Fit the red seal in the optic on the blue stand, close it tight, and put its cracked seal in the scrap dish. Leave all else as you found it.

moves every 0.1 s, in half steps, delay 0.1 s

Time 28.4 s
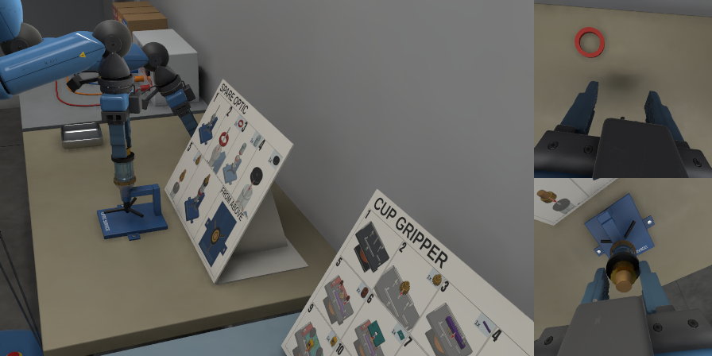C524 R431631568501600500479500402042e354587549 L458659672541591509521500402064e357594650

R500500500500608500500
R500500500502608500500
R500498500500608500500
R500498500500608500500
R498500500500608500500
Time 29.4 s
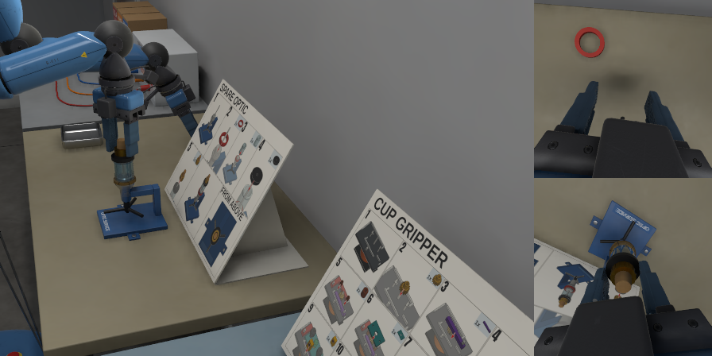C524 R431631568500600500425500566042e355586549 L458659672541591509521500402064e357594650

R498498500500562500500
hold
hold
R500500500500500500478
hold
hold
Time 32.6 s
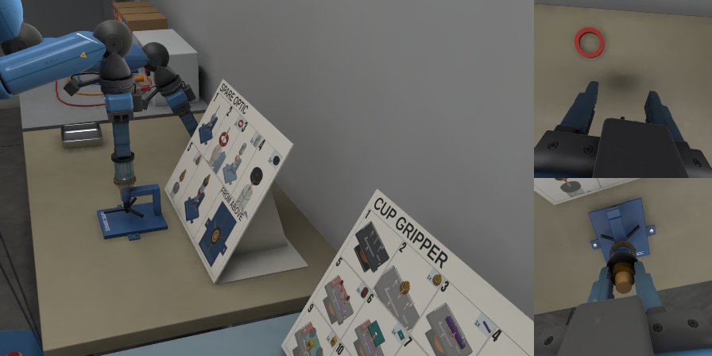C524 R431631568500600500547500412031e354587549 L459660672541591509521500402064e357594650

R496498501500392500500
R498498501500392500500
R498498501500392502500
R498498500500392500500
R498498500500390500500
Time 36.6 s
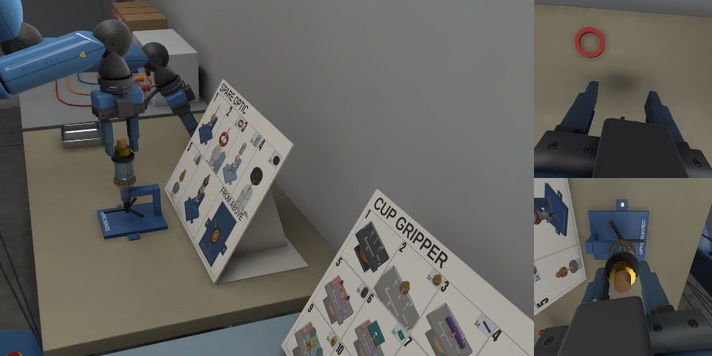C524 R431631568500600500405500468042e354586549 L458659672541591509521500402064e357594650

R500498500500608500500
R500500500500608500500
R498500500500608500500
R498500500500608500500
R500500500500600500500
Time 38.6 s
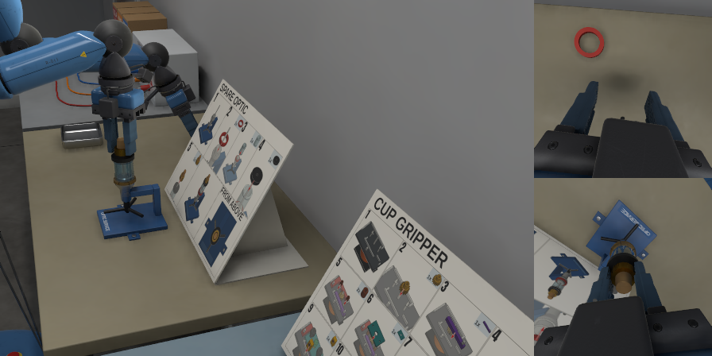C524 R431631568500600499401500513031e354586549 L459659672541591509521500402064e357594650

R497498503500390500500
R497498503500392500500
R497498503500390500500
R497498503500390500500
R497498503500392500500
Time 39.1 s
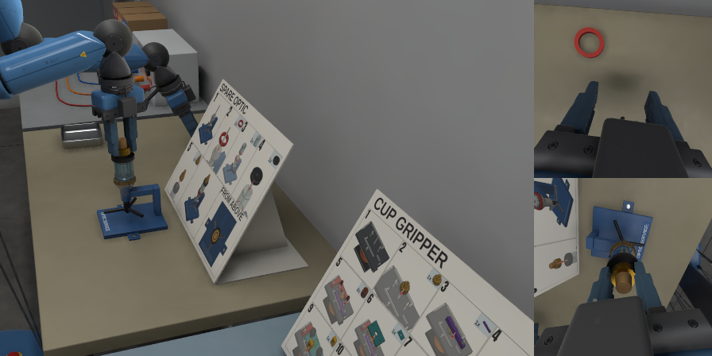C524 R431631568501600500439500421031e354586549 L459660672541591509521500402064e357594650

R496498501500392500500
R498500501500390500500
R498498501500398502500
R496494501500438502500
R496490501500478500500
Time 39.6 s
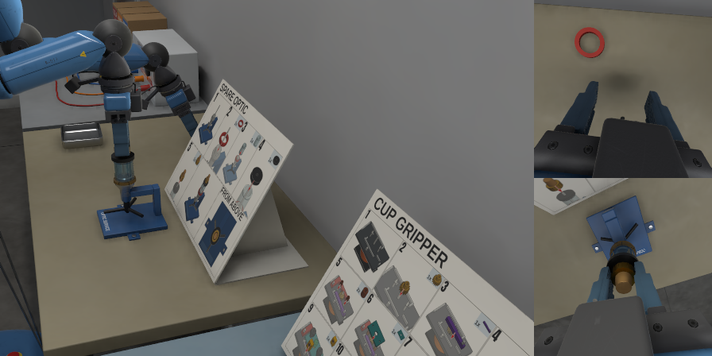C524 R431630568501600500523500403031e354586549 L459660672541591509521500402064e357594650

hold
hold
hold
R498486501
R496476501
R496482499
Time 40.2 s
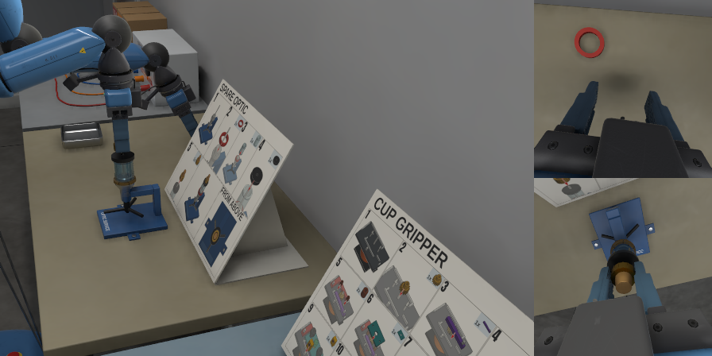C524 R430627568501600500525500403031e354586549 L459660672541591509521500402064e357594650

hold
hold
hold
hold
hold
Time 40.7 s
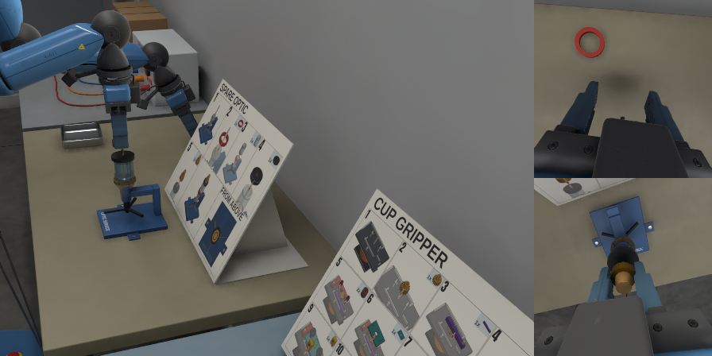C524 R430626568501600500525500403031e354586549 L458660672541591509521500402064e357594650

R502498500
hold
hold
hold
R484502488502502492500
R467506476504504484500
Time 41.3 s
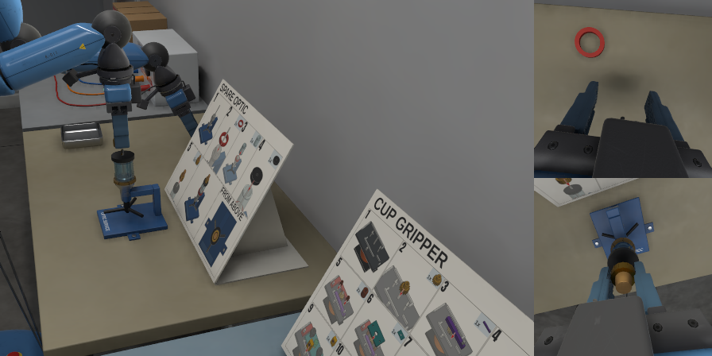C524 R431626568502600500524500403031e352587548 L458660672541591509521500402064e357594650

R446522466505504481500
R430540465505504481500
R429560477502502490500
R436576493499498504500
R445588505497496514500
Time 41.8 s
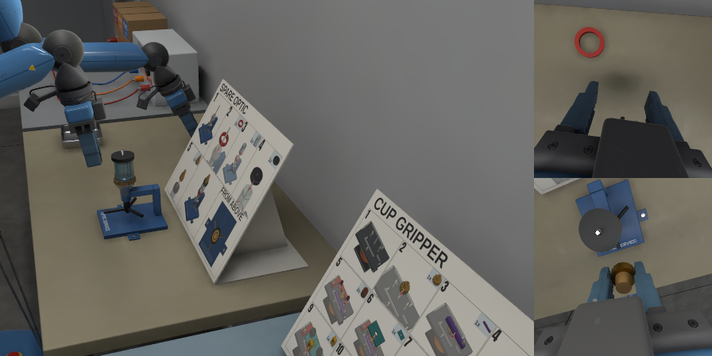C524 R414637561515599503522500402031e328597542 L458659672541591509521500402064e357594650

R454592511496494517500
R460590511496494516500
R468584507497496512500
R478572505498498508500
R489560502
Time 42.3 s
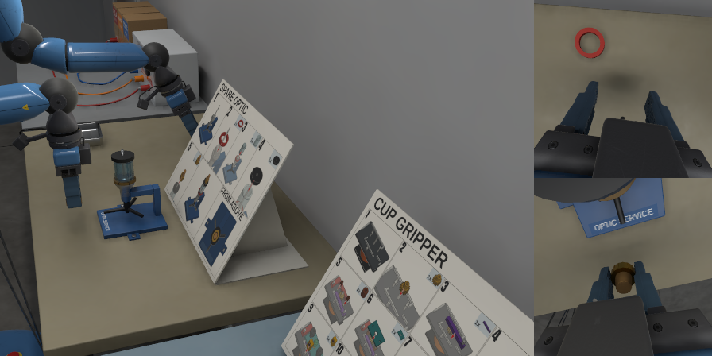C524 R403662563501600500526500403031e326597542 L459660672541591509521500402064e357594650

R496544501
R500532500502500500521
R500516500
R500504500
hold
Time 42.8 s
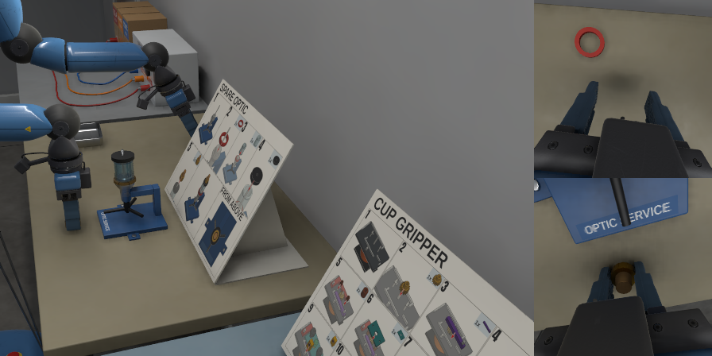C524 R402672563500600501526501403035e327597543 L458660672541591509521500402064e357594650

hold
hold
hold
hold
R500472500
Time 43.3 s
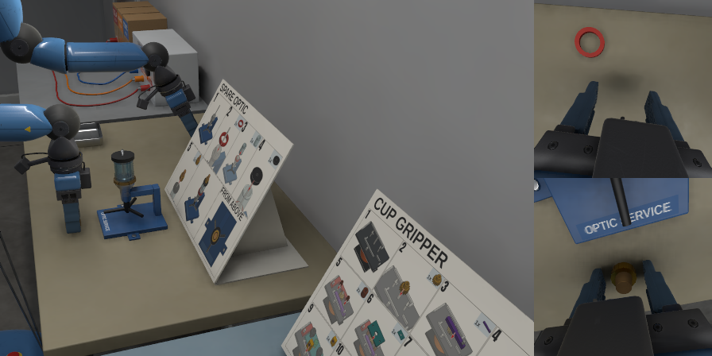C524 R402672563500600501526501403052e327597543 L458659672541591509521500402064e357594650

R502442500500500498516
R512420501502500492500
R526406504504500484500
R542402506506500477500
R551404508507502473500
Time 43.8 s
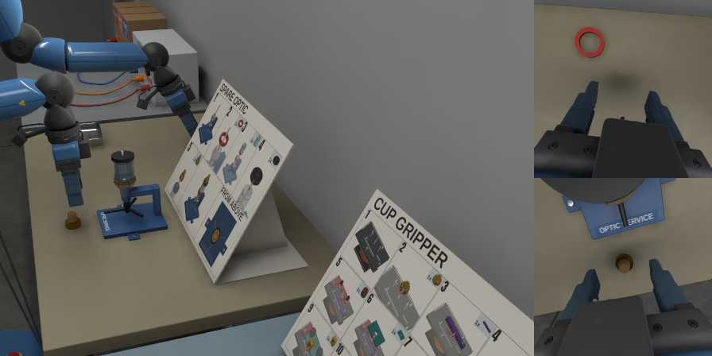C524 R408650564512599503526500404068e324598542 L458659672541591509521500402064e357594650

R555404509508502469500
R558408508508502469500
R564424509509502471500
R567446512508502475500
R560486515504500484500
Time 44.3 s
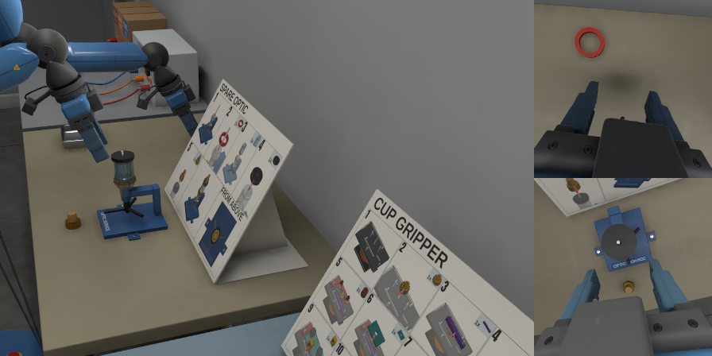C524 R425628567538592510524500403068e328597543 L458659672541591509521500402064e357594650

R551520512
R533532508
R517528504
R506518501
hold
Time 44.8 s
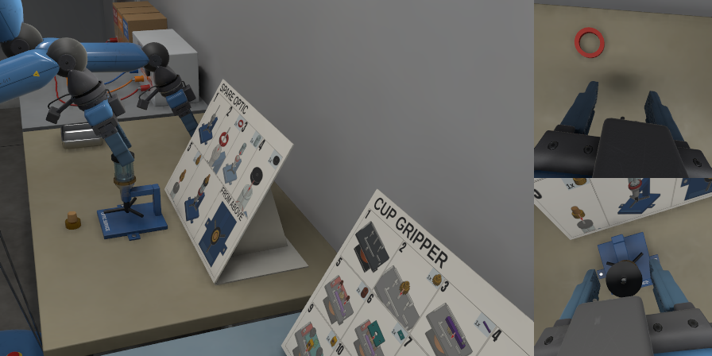C524 R433634569540591510525500403068e333596544 L459660672541591509521500402064e357594650

hold
R498498500500500500468
hold
hold
hold
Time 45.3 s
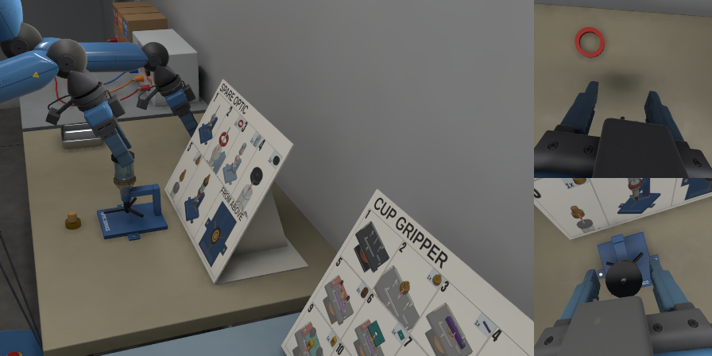C524 R433634568540591510525500403068e333596544 L458660672541591509521500402064e357594650

hold
hold
hold
hold
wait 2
R500482500
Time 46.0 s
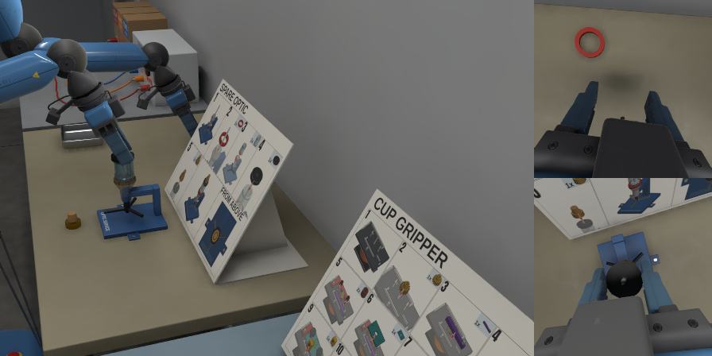C524 R433634568540591510525500403047e333596544 L458659672541591509521500402064e357594650

R500464500
R500458500
R500464500
R500478500
hold
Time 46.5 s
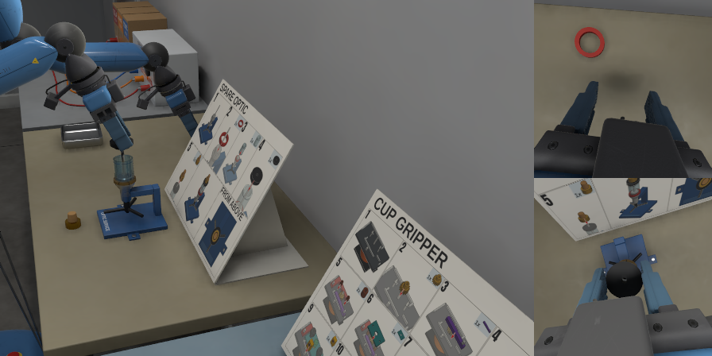C524 R433625568540591510525500403047e335595544 L458659672541591509521500402064e357594650

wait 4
R498500501
hold
hold
hold
R482496516500496500500
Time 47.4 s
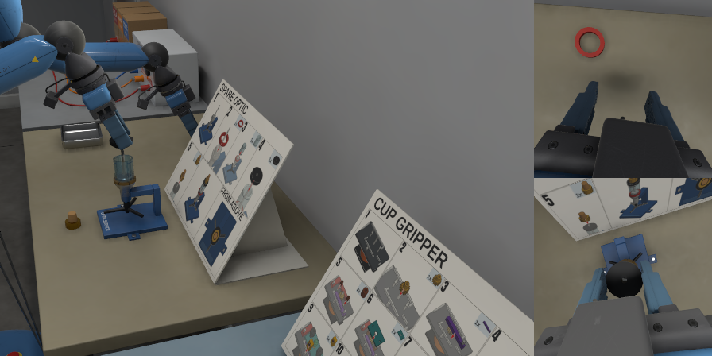C524 R433625569540591510525500403047e335595544 L458659672541591509521500402064e357594650

R462496536500490500500
R448508553500484500500
R437524563500480500500
R437542563500480500500
R443556558502482500500
